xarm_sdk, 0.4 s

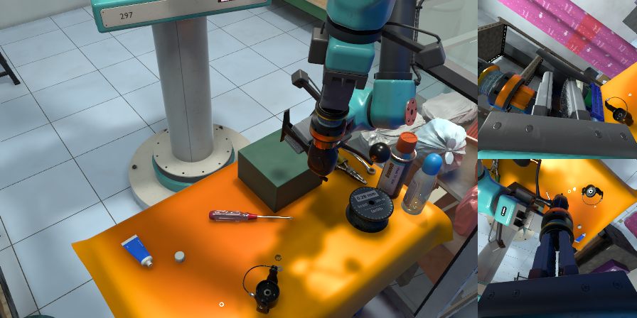R 773 55 387, -4 -2 -100, 86 -51 -3, 10. L 727 36 274, 41 -89 21, -22 -32 -92, 16. Camera 1167 -238 731, -66 25 -71, 35 94 0
right.set_servo_cartesian([772.9, 54.9, 387.2, -178.5, 2.5, 59.4])
right.set_gripper_position(88)
left.set_servo_cartesian([726.9, 35.9, 274.4, -77.2, -19.3, -159.2])
left.set_gripper_position(147)

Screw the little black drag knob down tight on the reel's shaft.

right.set_servo_cartesian([772.9, 54.9, 387.1, -179.2, 2.8, 47.5])
right.set_gripper_position(89)
left.set_servo_cartesian([726.9, 35.9, 274.9, -77.1, -18.9, -159.2])
left.set_gripper_position(0)
